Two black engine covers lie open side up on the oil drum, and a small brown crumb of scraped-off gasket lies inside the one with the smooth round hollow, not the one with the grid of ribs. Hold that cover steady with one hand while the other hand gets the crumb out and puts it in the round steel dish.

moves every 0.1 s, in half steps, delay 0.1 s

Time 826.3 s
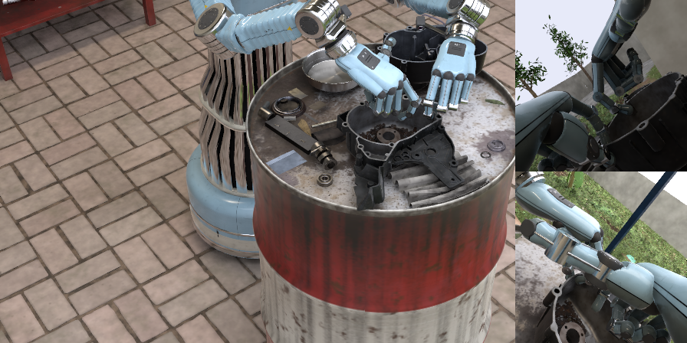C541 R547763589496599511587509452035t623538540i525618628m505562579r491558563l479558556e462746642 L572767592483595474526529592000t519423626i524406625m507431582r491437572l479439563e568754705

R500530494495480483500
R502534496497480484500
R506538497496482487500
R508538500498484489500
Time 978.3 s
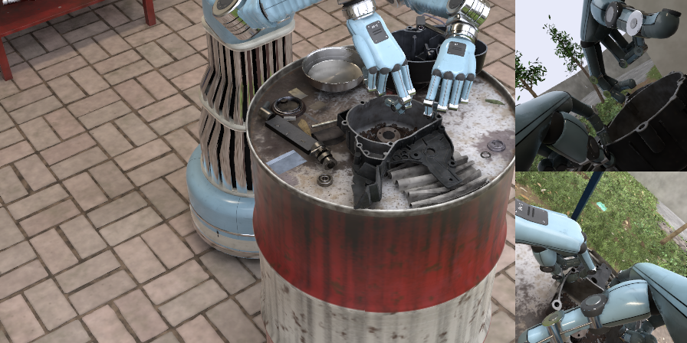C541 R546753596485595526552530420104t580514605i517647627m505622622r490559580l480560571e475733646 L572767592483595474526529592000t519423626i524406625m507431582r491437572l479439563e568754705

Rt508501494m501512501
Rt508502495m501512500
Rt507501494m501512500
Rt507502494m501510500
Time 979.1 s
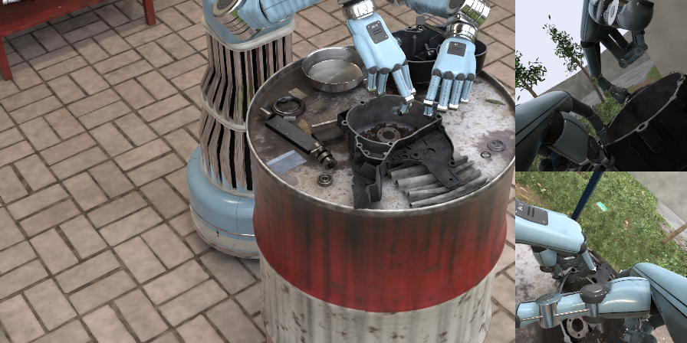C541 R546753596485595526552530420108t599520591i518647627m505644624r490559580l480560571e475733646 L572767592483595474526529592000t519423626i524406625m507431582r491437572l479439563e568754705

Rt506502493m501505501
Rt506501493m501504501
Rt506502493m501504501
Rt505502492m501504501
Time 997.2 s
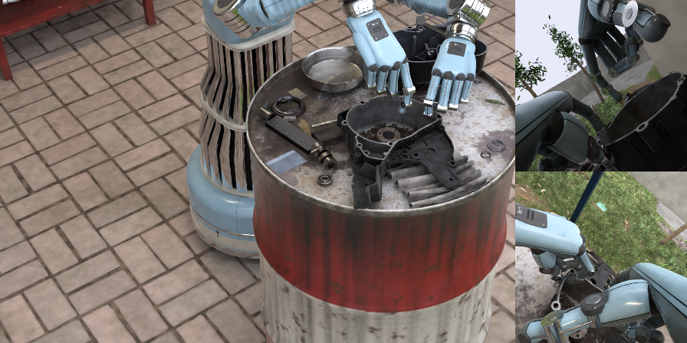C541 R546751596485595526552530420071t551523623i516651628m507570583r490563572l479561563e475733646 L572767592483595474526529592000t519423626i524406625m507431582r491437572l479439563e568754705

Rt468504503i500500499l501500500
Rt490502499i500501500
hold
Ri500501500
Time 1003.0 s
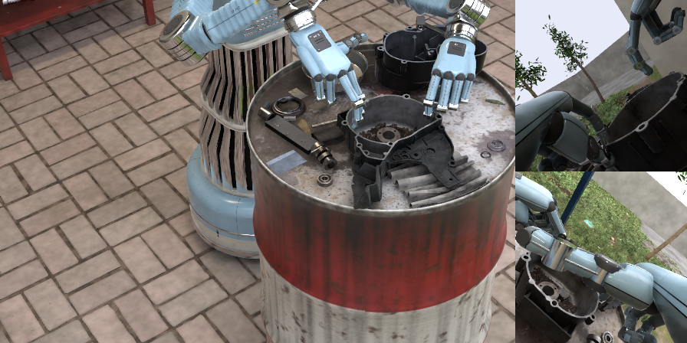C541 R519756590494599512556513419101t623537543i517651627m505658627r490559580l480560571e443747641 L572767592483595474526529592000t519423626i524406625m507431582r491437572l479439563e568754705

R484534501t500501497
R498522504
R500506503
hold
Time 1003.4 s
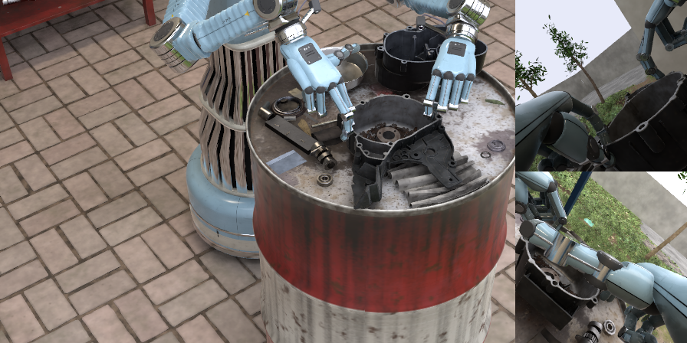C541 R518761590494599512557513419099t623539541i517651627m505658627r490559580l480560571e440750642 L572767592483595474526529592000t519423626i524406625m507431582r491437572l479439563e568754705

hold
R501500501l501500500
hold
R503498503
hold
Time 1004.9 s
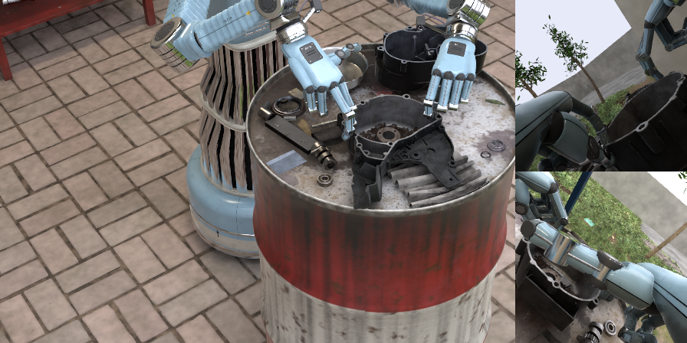C541 R518761591494599512556514419101t623539541i521655628m506658627r490559580l480560571e440750642 L572767592483595474526529592000t519423626i524406625m507431582r491437572l479439563e568754705

hold
Ri501501500
hold
hold
hold
Ri501501500
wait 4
R497500500
R496500498
R494500497
R492500497
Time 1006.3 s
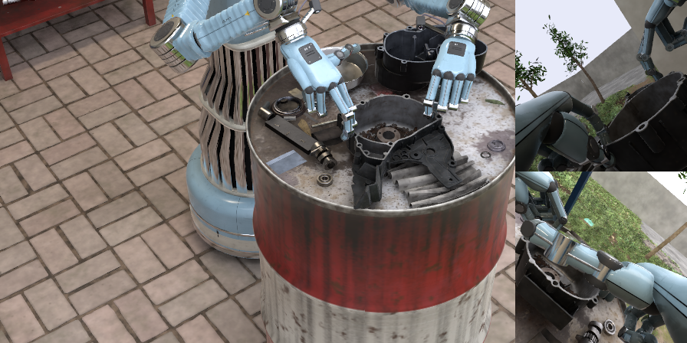C541 R517761590494599512557514419101t623539541i521656628m506658627r490559580l480560571e440750642 L572767592483595474526529592000t519423626i524406625m507431582r491437572l479439563e568754705

hold
hold
hold
R503498503
R504498504
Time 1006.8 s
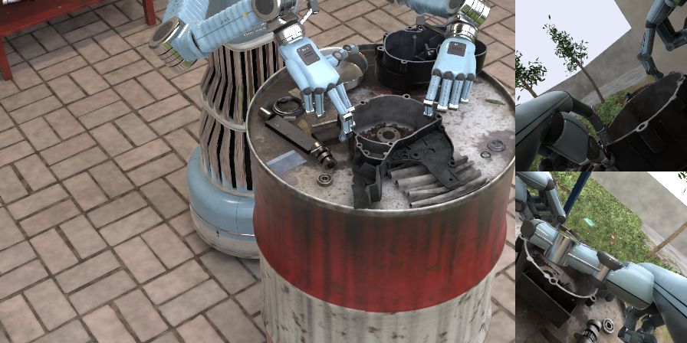C541 R517761590494599513556514419101t623539541i521656628m506658627r490559580l480560571e439750642 L572767592483595474526529592000t519423626i524406625m507431582r491437572l479439563e568754705

R506498503
R506498503
R504500504
hold
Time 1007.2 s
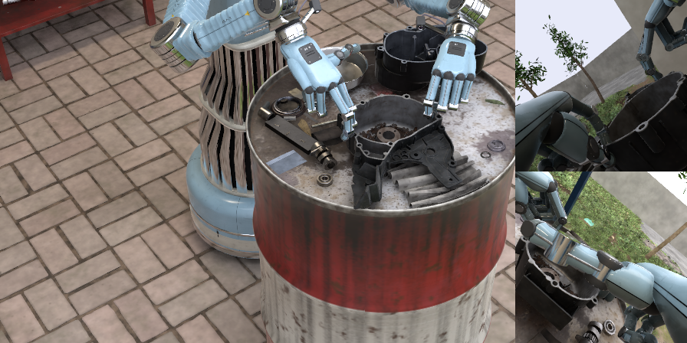C541 R518761591494599512556514419101t623539541i521656628m506658627r490559580l480560571e440750642 L572767592483595474526529592000t519423626i524406625m507431582r491437572l479439563e568754705

hold
R503498503
hold
hold
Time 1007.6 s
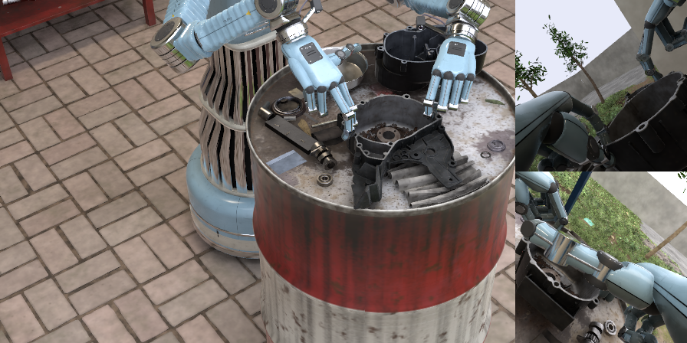C541 R518761591494599512556514418102t623539541i521656628m506658627r490559580l480560571e440750642 L572767592483595474526529592000t519423626i524406625m507431582r491437572l479439563e568754705

R503500503
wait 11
Ri501500500
hold
R499498501
R496498498
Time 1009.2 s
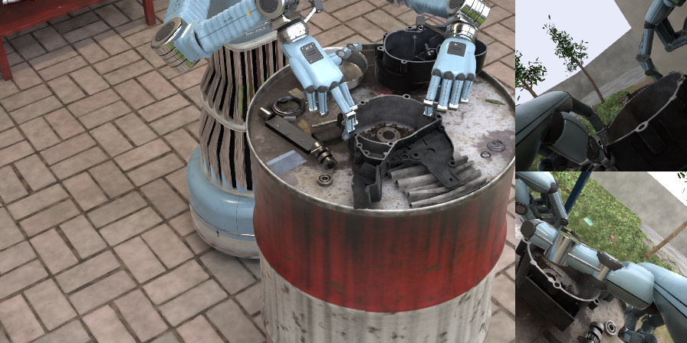C541 R518761591494599512556514418101t623539541i520656628m506658627r490559580l480560571e440750642 L572767592483595474526529592000t519423626i524406625m507431582r491437572l479439563e568754705

R493500495
R490500495i499500500
R492498497i499500500
hold
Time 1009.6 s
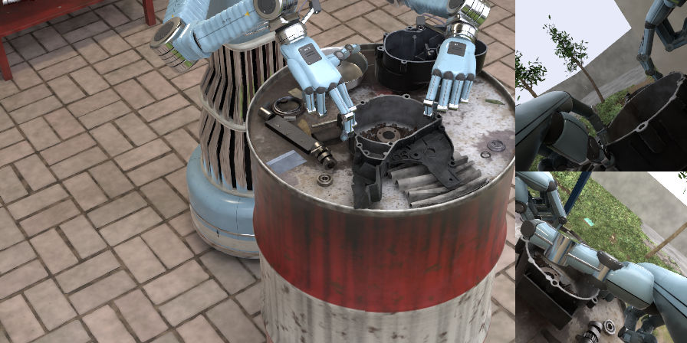C541 R517761590494599512557514419102t623539541i520656628m506658627r490559580l480560571e439750642 L572767592483595474526529592000t519423626i524406625m507431582r491437572l479439563e568754705

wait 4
R499500501
hold
hold
R499498501
hold
R500496500
R506484503
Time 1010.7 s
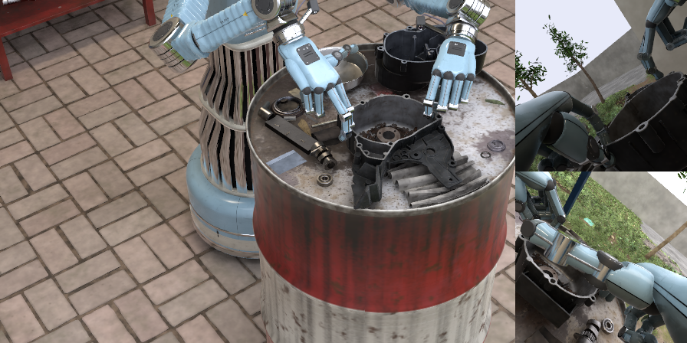C541 R516761590494599512556514419102t623539541i520656628m506658627r490559580l480560571e439750642 L572767592483595474526529592000t519423626i524406625m507431582r491437572l479439563e568754705

R511474506
R518478511
R521492514
R512498511
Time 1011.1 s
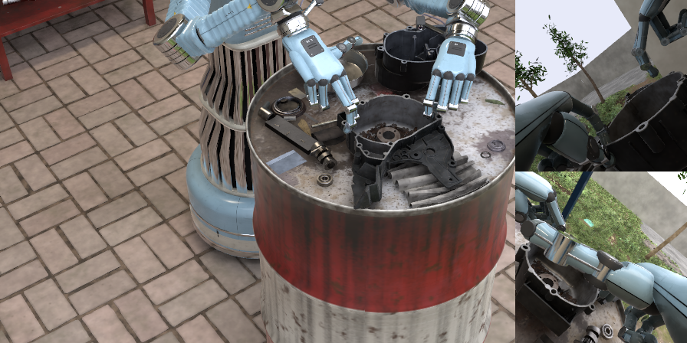C541 R520757592494599513557514419102t623539541i520656628m506658627r490559580l480560571e443747641 L572767592483595474526529592000t519423626i524406625m507431582r491437572l479439563e568754705

hold
hold
hold
Ri504500500m500494500
hold
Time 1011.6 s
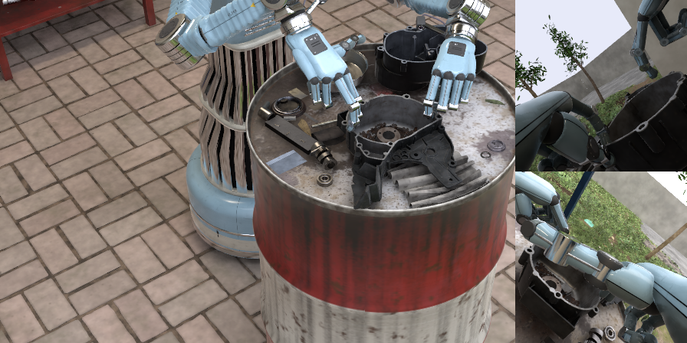C541 R520757592494599512557514419101t623539541i521656628m506657627r490559580l480560571e443747641 L572767592483595474526529592000t519423626i524406625m507431582r491437572l479439563e568754705

hold
hold
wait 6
R501502501
R501506501
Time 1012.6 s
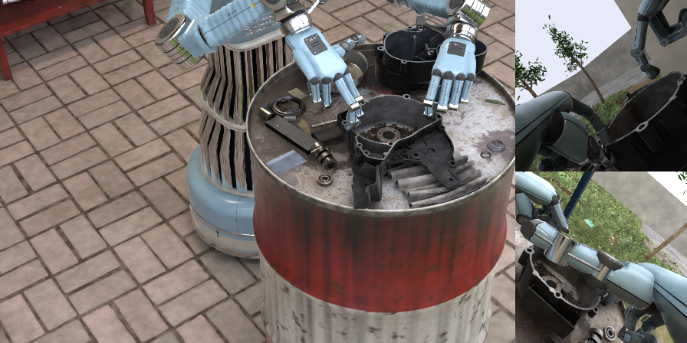C541 R520757592494599512556514419099t623539541i524656628m506652627r490559580l480560571e443748641 L572767592483595474526529592000t519423626i524406625m507431582r491437572l479439563e568754705

R500508503
R500506503
R500506503
R500508503
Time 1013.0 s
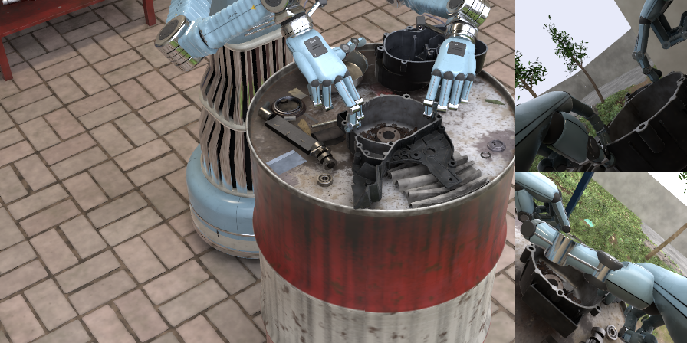C541 R521759593494599512556514419099t623539541i524656628m506652627r490559580l480560571e442749641 L572767592483595474526529592000t519423626i524406625m507431582r491437572l479439563e568754705

R500508503
R499506501
Re494496500
hold
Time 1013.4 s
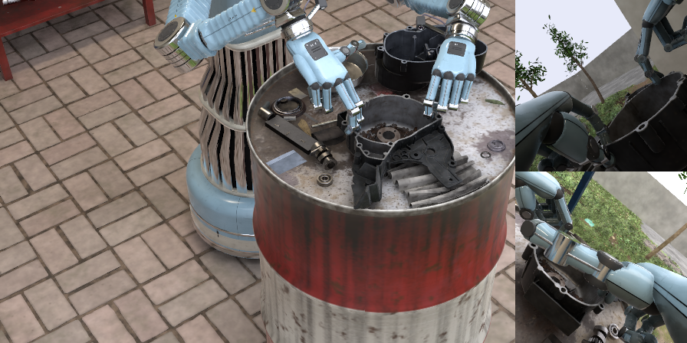C541 R520761593494599512557514419099t623539541i524656628m506652627r490559580l480560571e442749641 L572767592483595474526529592000t519423626i524406625m507431582r491437572l479439563e568754705

Ri501500500
hold
R500500503
hold
R501500501
R503498503
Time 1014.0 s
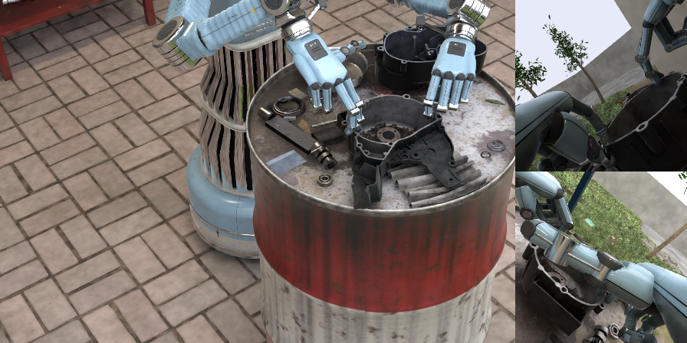C541 R521761593494599512556514419099t623539541i525656628m506652627r490559580l480560571e441749641 L572767592483595474526529592000t519423626i524406625m507431582r491437572l479439563e568754705

R503498503
R503498503m501500500
R503498503
R503500503
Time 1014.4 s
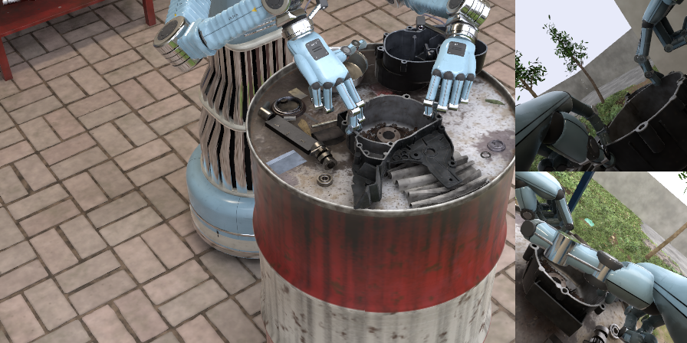C541 R521761593494599513556514418099t623539541i525656628m506652627r490559580l480560571e442749641 L572767592483595474526529592000t519423626i524406625m507431582r491437572l479439563e568754705

R504500504
R504498504
R504498504
R504498504
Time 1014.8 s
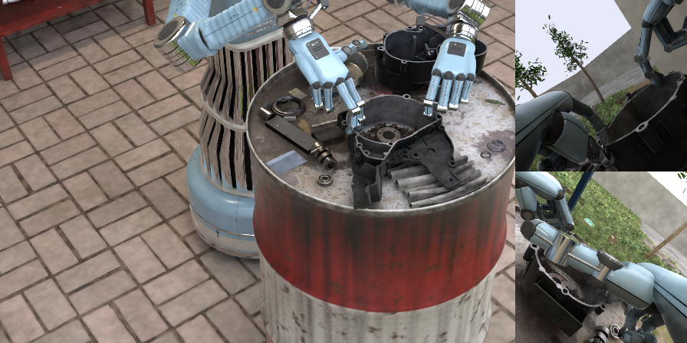C541 R521761593494599512556514418099t623539541i525656628m506652627r490559580l480560571e442749641 L572767592483595474526529592000t519423626i524406625m507431582r491437572l479439563e568754705

R505498506m501500500
hold
hold
Rm501500500
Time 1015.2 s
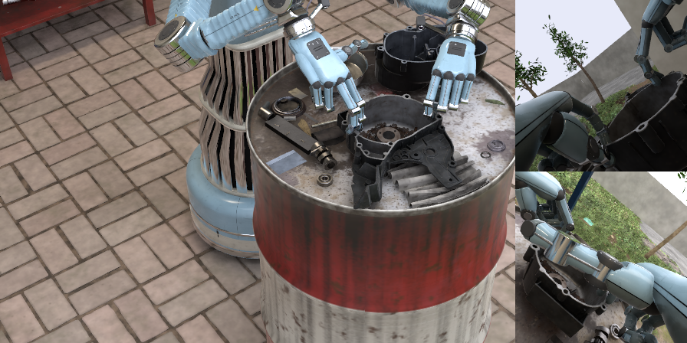C541 R521761593494599512556514418099t623539541i525656628m505652627r490559580l480560571e442749641 L572767592483595474526529592000t519423626i524406625m507431582r491437572l479439563e568754705

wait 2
Rm501500500
R504500504
R505500506
R507498505m501500500
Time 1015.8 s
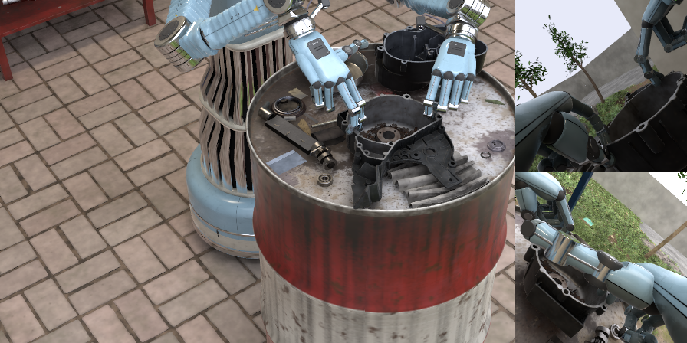C541 R522761594494599512556514418099t623539541i525656628m504652627r490559580l480560571e442749641 L572767592483595474526529592000t519423626i524406625m507431582r491437572l479439563e568754705

R507498505
Rm501500500
R505498506
Rm501501500
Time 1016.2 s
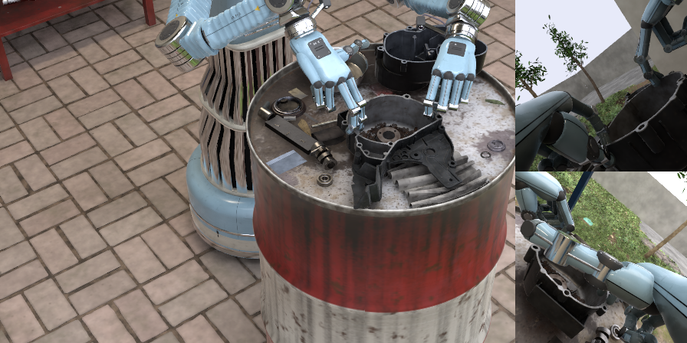C541 R522761594494599512555514418098t623539541i525656628m502652627r490559580l480560571e443749641 L572767592483595474526529592000t519423626i524406625m507431582r491437572l479439563e568754705

hold
Rm501501500
hold
hold
R504500504m501500500
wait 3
Rm501501500
hold
hold
R504498504
hold
Rm501500500
R505500506
hold
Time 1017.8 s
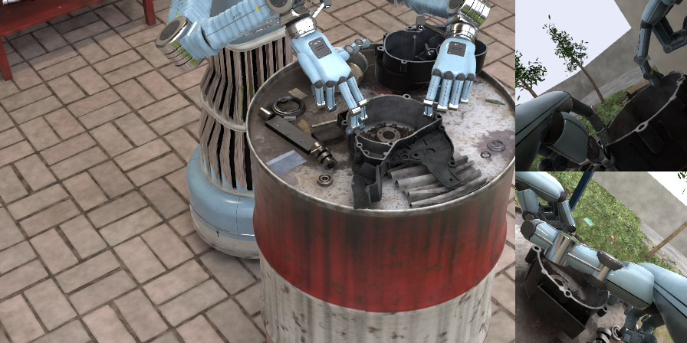C541 R522761594494599512555514418098t623539541i525656628m500652627r490559580l480560571e443749641 L572767592483595474526529592000t519423627i524407625m507431582r491437572l479439563e568754705

Rm501500500
hold
hold
Rm501500500
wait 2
R499498501
R494498497m501500500
R490500495
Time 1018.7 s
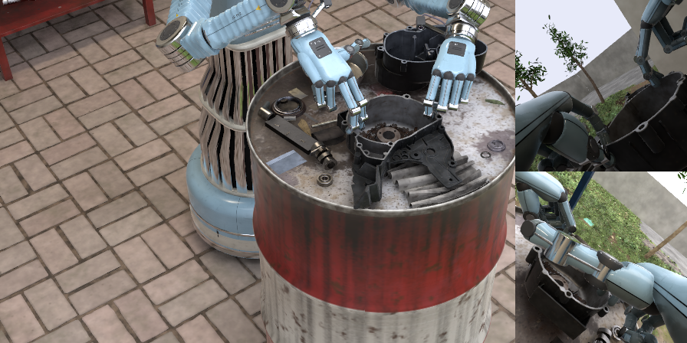C541 R522761594494599512556514418098t623539541i525656628m500652627r490559580l480560571e443749641 L572767592483595474526529592000t519423627i524407625m507431582r491437572l479439563e568754705

R489498494
R492492494m501500500
R497486497
R500482500
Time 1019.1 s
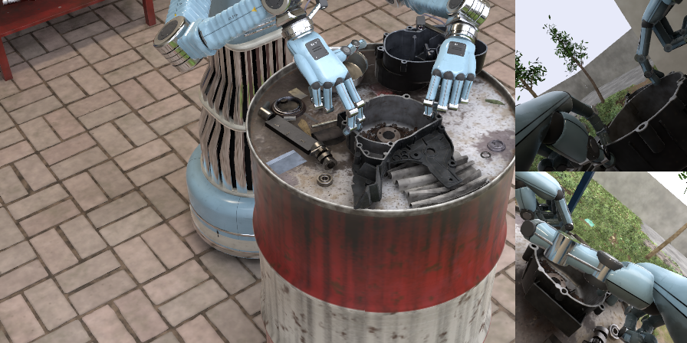C541 R521760593494599513557514419098t623539541i525656628m501652627r490559580l480560571e442748641 L572767592483595474526529592000t519423627i524407625m507431582r491437572l479439563e568754705

R500482500m501500500
R500490500
hold
Rm501500500
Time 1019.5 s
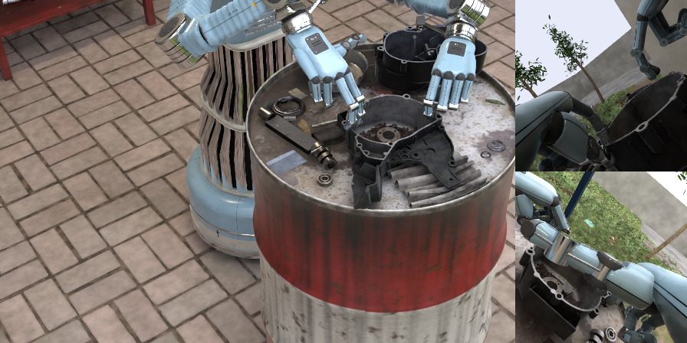C541 R521757592494599513557514419098t623539541i525656628m502652627r490559580l480560571e443747641 L572767592483595474526529592000t519423627i524407625m507431582r491437572l479439563e568754705

hold
R496498498
R481500490m501500500
R468502483
R472514487
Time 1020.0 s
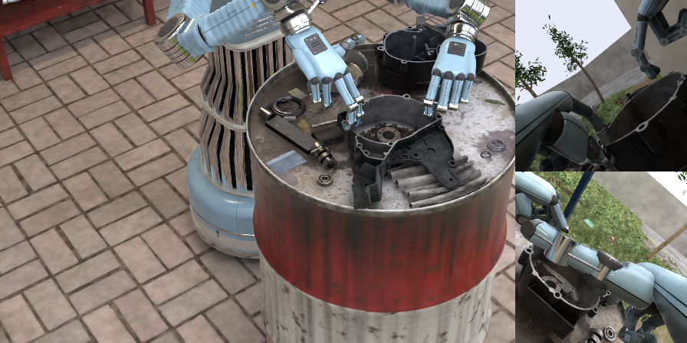C541 R518757591494599512556514419099t623539541i525656628m503652627r490559580l480560571e440747641 L572767592483595474526529592000t519423627i524407625m507431582r491437572l479439563e568754705

R486526496m501500500
R496520501
R500506503
R503498506m501500500
